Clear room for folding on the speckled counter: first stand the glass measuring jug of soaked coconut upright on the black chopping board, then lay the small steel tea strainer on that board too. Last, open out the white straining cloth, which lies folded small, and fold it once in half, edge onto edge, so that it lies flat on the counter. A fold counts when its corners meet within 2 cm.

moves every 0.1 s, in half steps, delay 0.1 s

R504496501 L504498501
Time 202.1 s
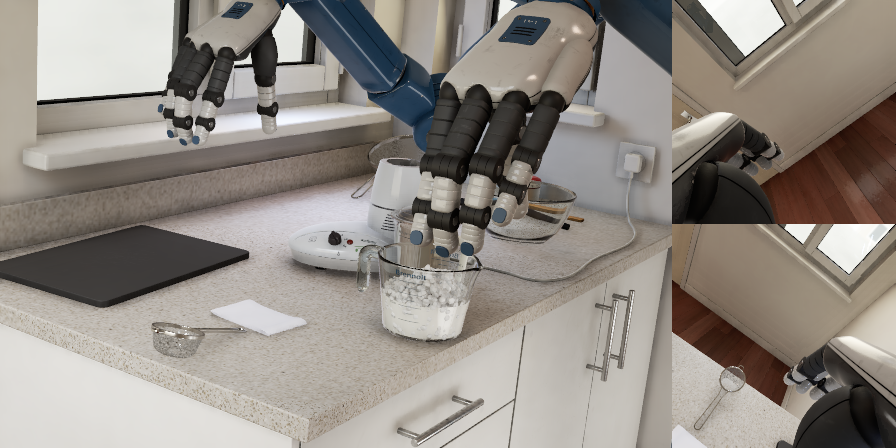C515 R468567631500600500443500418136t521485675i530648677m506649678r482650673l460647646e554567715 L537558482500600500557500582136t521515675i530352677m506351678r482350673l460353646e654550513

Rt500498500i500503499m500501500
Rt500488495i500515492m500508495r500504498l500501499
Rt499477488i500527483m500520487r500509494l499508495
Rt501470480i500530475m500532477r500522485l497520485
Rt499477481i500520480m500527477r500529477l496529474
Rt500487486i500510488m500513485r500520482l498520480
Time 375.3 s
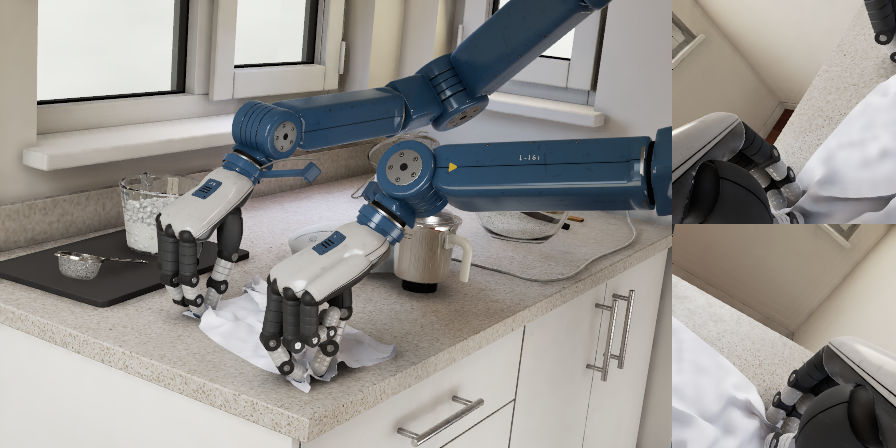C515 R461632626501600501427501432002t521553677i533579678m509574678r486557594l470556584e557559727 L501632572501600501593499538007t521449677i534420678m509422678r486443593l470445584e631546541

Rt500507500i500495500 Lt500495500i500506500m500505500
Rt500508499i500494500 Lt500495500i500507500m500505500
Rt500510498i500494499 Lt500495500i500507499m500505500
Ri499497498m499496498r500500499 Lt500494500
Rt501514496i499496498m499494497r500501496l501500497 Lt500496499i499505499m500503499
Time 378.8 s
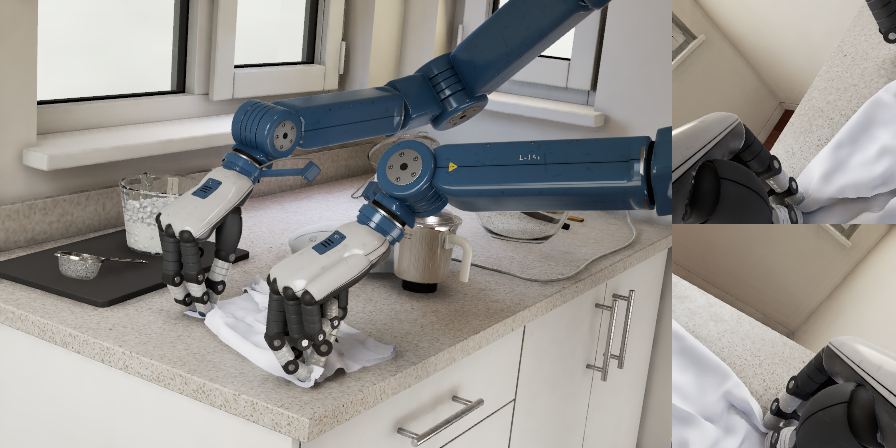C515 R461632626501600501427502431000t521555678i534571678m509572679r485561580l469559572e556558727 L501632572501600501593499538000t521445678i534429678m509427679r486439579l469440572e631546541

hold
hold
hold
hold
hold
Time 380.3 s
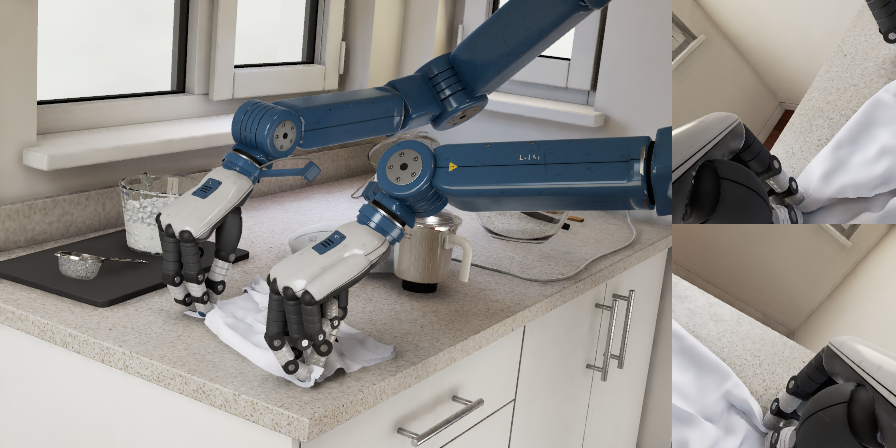C515 R461632626501600501427502431000t521555678i534571678m509572679r485561580l469559572e556558727 L501632572501600501593499538000t521445678i534429678m509427679r486439579l469440572e631546541

hold
hold
hold
hold
hold
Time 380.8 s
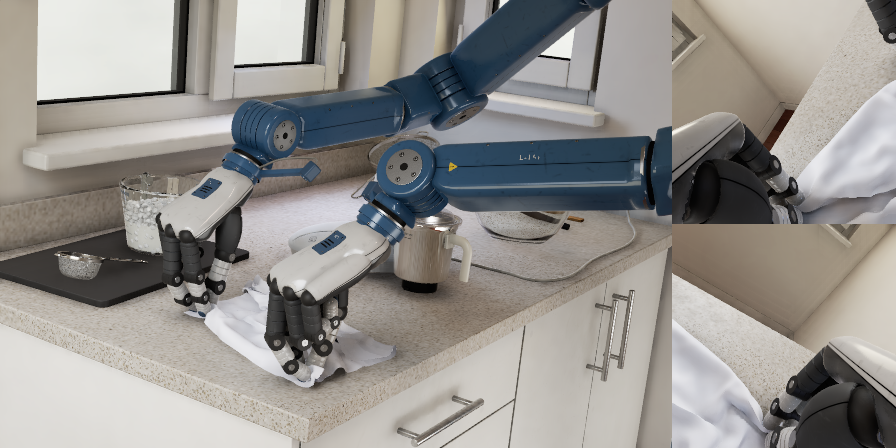C515 R461632626501600501427502431000t521555678i534571678m509572679r485561580l469559572e556558727 L501632572501600501593499538000t521445678i534429678m509427679r486439579l469440572e631546541

hold
hold
hold
hold
hold
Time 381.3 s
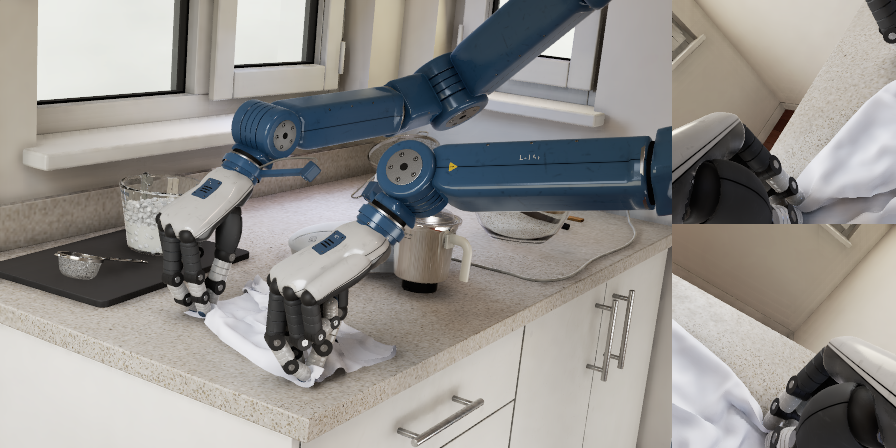C515 R461632626501600501427502431000t521555678i534571678m509572679r485561580l469559572e556558727 L501632572501600501593499538000t521445678i534429678m509427679r486439579l469440572e631546541

hold
hold
hold
hold
hold
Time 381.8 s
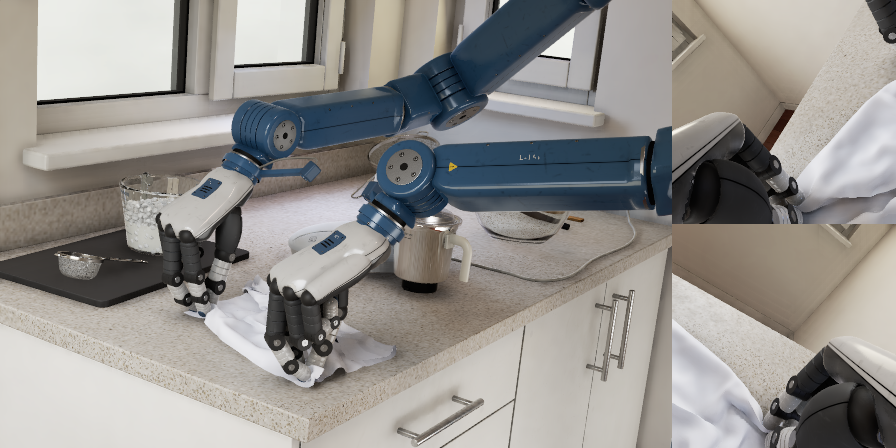C515 R461632626501600501427502431000t521555678i534571678m509572679r485561580l469559572e556558727 L501632572501600501593499538000t521445678i534429678m509427679r486439579l469440572e631546541

hold
hold
hold
hold
hold
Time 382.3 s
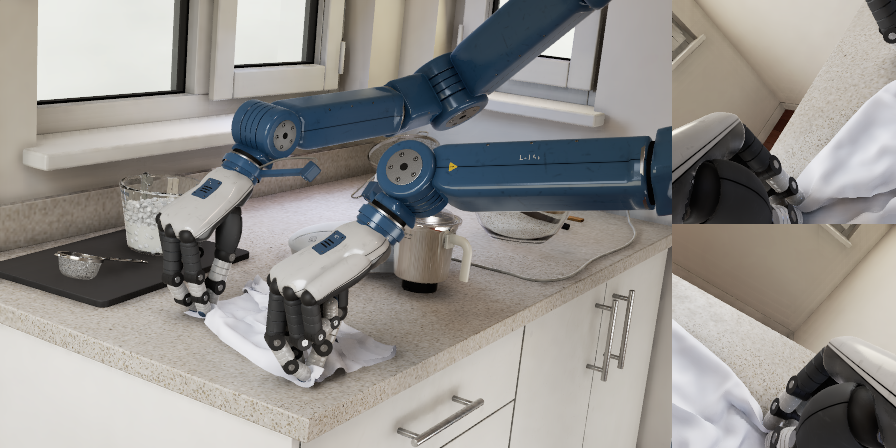C515 R461632626501600501427502431000t521555678i534571678m509572679r485561580l469559572e556558727 L501632572501600501593499538000t521445678i534429678m509427679r486439579l469440572e631546541

hold
hold
hold
hold
hold
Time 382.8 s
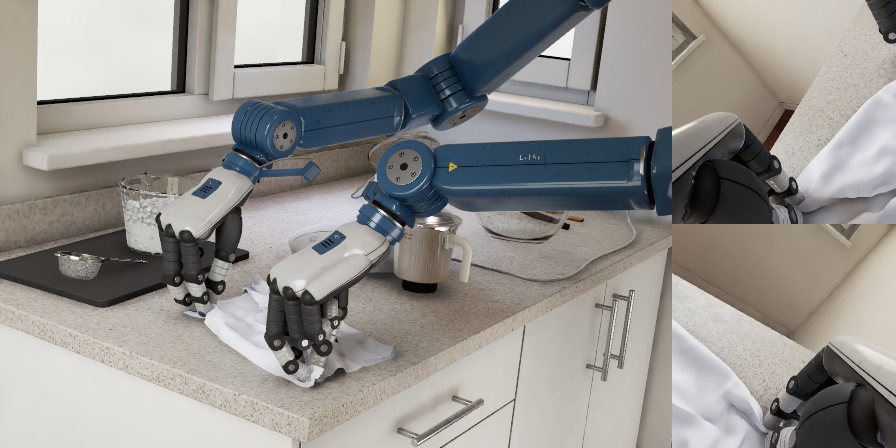C515 R461632626501600501427502431000t521555678i534571678m509572679r485561580l469559572e556558727 L501632572501600501593499538000t521445678i534429678m509427679r486439579l469440572e631546541

hold
hold
hold
hold
hold
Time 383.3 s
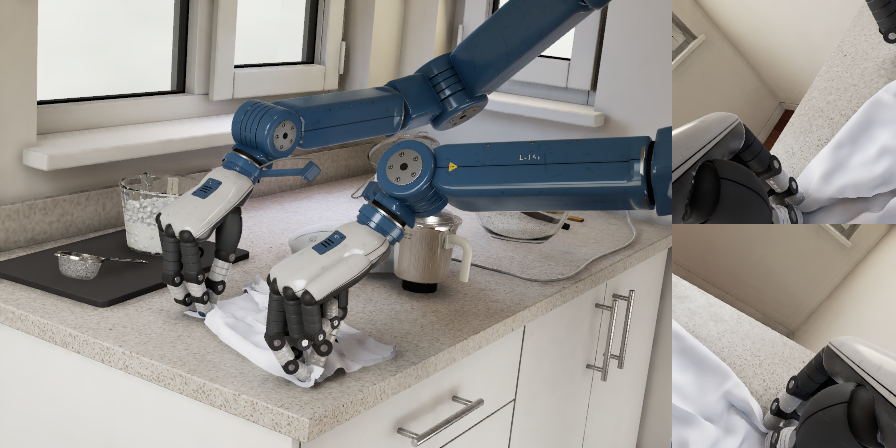C515 R461632626501600501427502431000t521555678i534571678m509572679r485561580l469559572e556558727 L501632572501600501593499538000t521445678i534429678m509427679r486439579l469440572e631546541

hold
hold
hold
hold
hold
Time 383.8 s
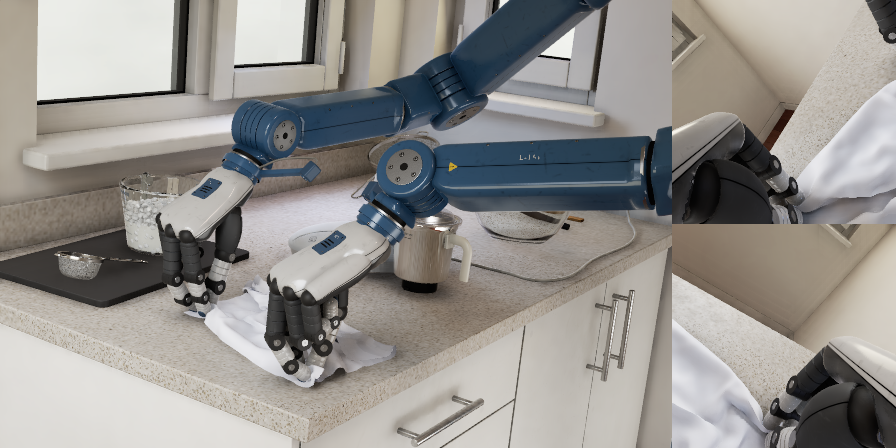C515 R461632626501600501427502431000t521555678i534571678m509572679r485561580l469559572e556558727 L501632572501600501593499538000t521445678i534429678m509427679r486439579l469440572e631546541

hold
hold
hold
hold
hold
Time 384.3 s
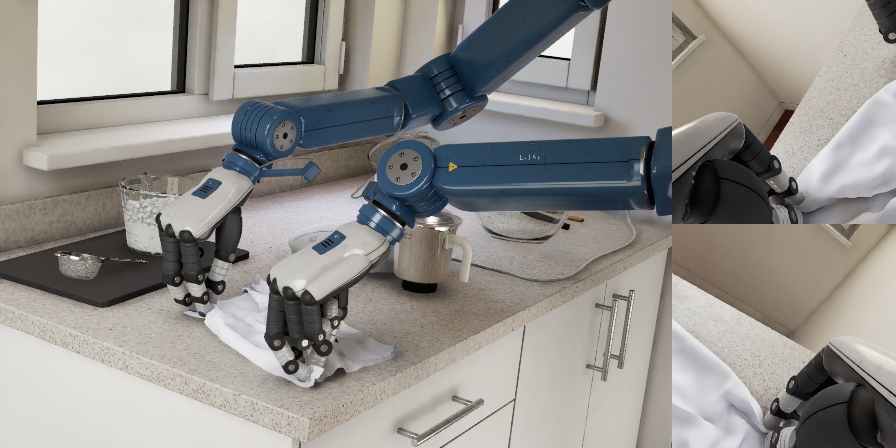C515 R461632626501600501427502431000t521555678i534571678m509572679r485561580l469559572e556558727 L501632572501600501593499538000t521445678i534429678m509427679r486439579l469440572e631546541

hold
hold
hold
hold
hold
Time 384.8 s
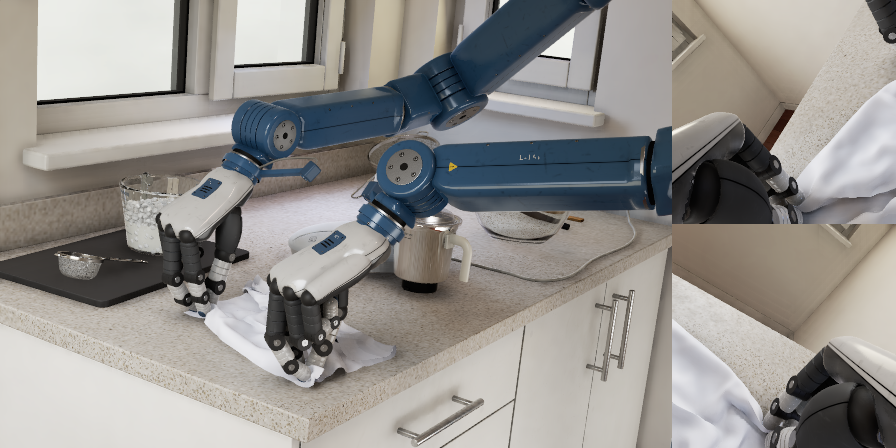C515 R461632626501600501427502431000t521555678i534571678m509572679r485561580l469559572e556558727 L501632572501600501593499538000t521445678i534429678m509427679r486439579l469440572e631546541

hold
hold
hold
hold
hold
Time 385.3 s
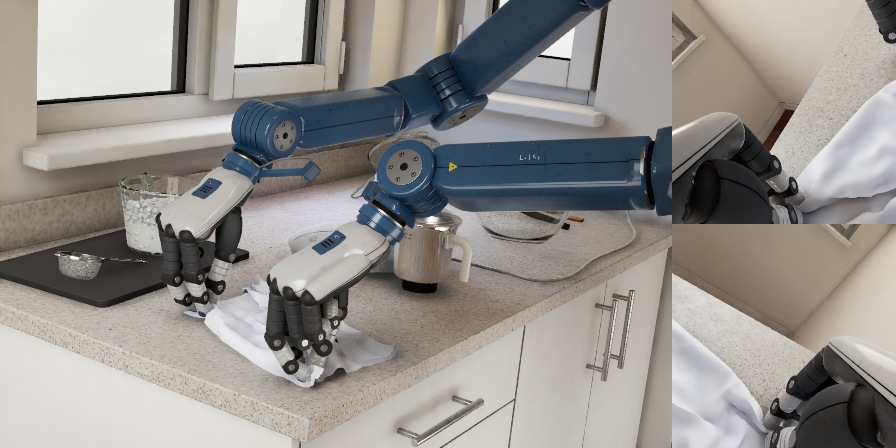C515 R461632626501600501427502431000t521555678i534572678m509572679r485561580l469559572e556558727 L501632572501600501593499538000t521445678i534429678m509427679r486439579l469440572e631546541

hold
hold
hold
hold
R502484500 L507482502
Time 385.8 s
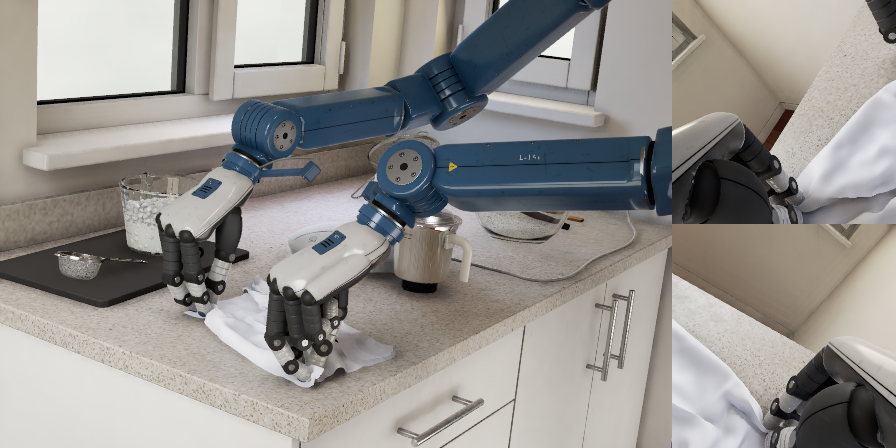C515 R461632626501600501427502431000t521555678i534572678m509572679r485561580l469559572e556558727 L501632572501600501593499538000t521445678i534429678m509427679r486439579l469440572e631546541

R500462498499498502500 L509460504
R494430493499496502500 L507430504499500502500
R491412490499494502500e469472502 L509412504e494468475
R487402483498492500500 L509402502500498500500e488460476
R484404479500490500500 L508404498500496498500e485460481
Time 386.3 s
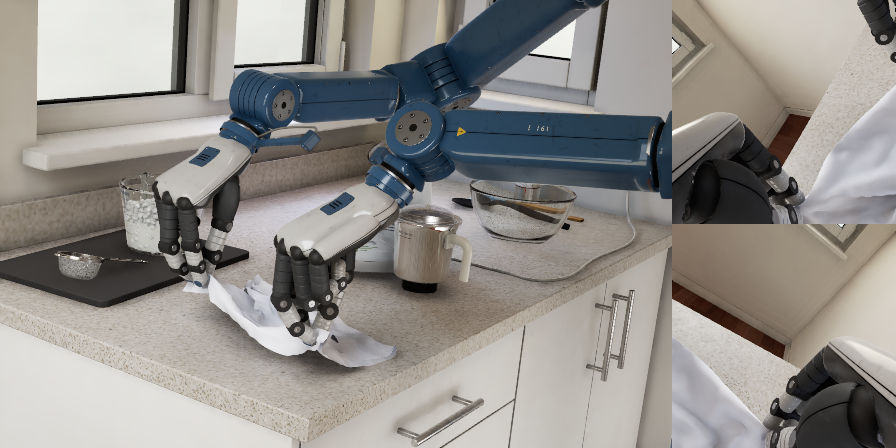C515 R459618624500600500429500429000t521556678i534572678m509572679r485561580l469559572e554554729 L502617573499600500592501538000t521446678i534429678m509427679r486439579l469440572e632542535

R480404476500488500500 L504406499501496498500e482460486
R479406474500488498500 L502406501501496498500e483458490
R481406474500488498500 L504406499500496498500e483458492
R483404475500488500500 L506404499e482458492
R488402476500490500500 L505404497500498498500e478438485
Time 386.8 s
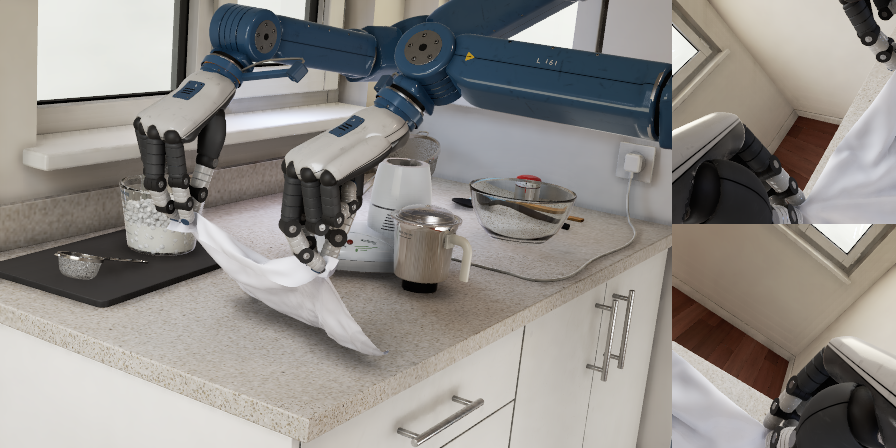C515 R453593617500600500437500422000t521556678i534572678m509572679r485561580l469559572e542543728 L502593572499600500591501542000t521445678i534429678m509427679r486439579l469440572e630532528

R488402478500492500500 L505402495500498498500e475422482
R486402479500492498500 L502402491500498498500e478422485
R487406481500492498500 L499404490501496498500e478414487
R489408480500492500500 L499408488e479418491
R493414481500492500500 L499412488e480420495
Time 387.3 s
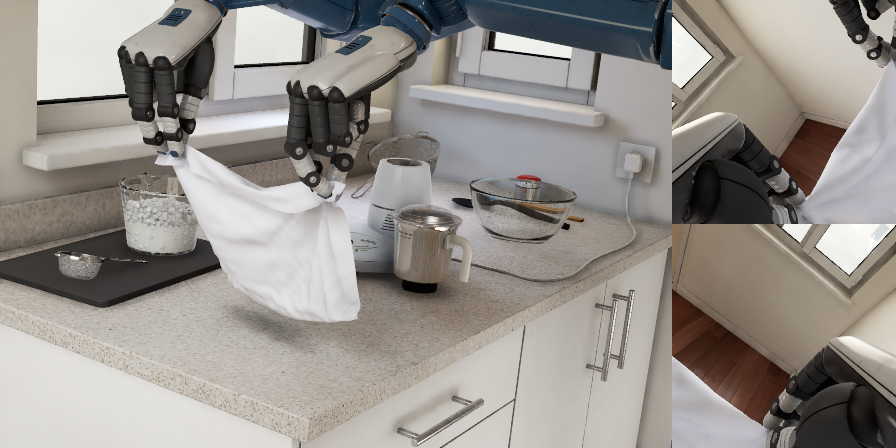C515 R449568612500600500444500417000t521556678i534572678m509572679r485561580l469559572e530530724 L502568570499600500589501545000t521445678i534429678m509427679r486439579l469440572e626514521

R498432484500494500500 L499430490500498500500e483428498
R499452490 L500450494500498500500e490448501
R503476497498498500500 L503476497
L504490499
R504500501
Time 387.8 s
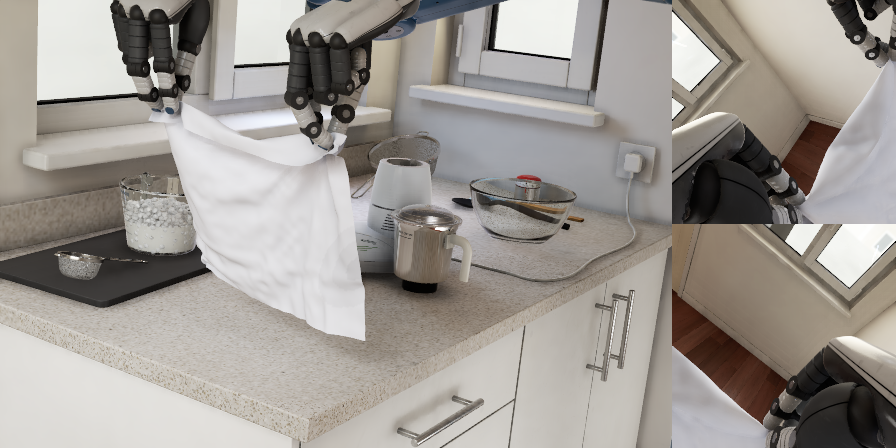C515 R447555608500600500447500415000t521556678i534572678m509572679r485561580l469559572e524521722 L501555568500600500589500546000t521445678i534429678m509427679r486439579l469440572e624499519

hold
hold
R504496501
hold
hold
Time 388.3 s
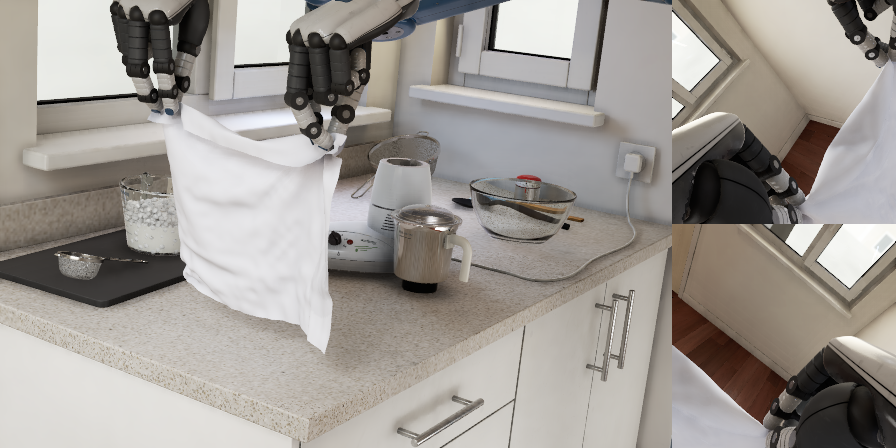C515 R447555608500600500447500415000t521556678i534572678m509572679r485561580l469559572e524522722 L501556568500600500589500546000t521445678i534429678m509427679r486439579l469440572e624499519

hold
hold
hold
hold
hold
